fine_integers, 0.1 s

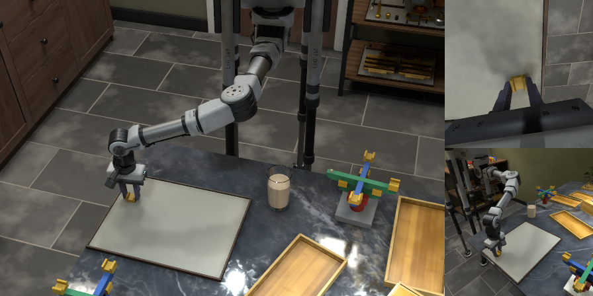R 656 -445 28, 0 0 -100, -13 -99 0, 29. Base. Camera 1881 -45 1358, -73 -6 -68, -5 100 -4
65557,-44537,2780,31323,-2007,-5,2946,0,0,0

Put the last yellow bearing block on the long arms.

65558,-44538,3130,31327,-1980,-15,1961,-6,7,0
